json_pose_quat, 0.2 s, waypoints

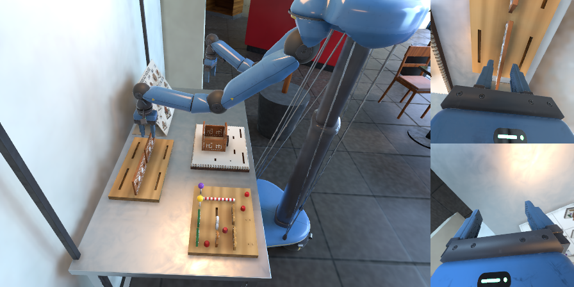R 584 -255 184, 0 0 -100, 0 100 0, 94. L 644 354 133, 0 0 -100, 94 35 -1, 38. Base. Camera 58 1104 872, 24 -72 -65, -93 -37 7
{"right": {"position": [0.584, -0.255, 0.184], "rotation": [0.001, 0.000, 1.000, 0.000], "gripper": 0.094}, "left": {"position": [0.644, 0.354, 0.133], "rotation": [0.001, -0.571, -0.821, 0.003], "gripper": 0.038}, "base": [0.000, 0.000, 0.000]}

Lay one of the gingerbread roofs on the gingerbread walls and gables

{"left": {"position": [0.644, 0.353, 0.128], "rotation": [0.001, -0.575, -0.818, 0.003]}}
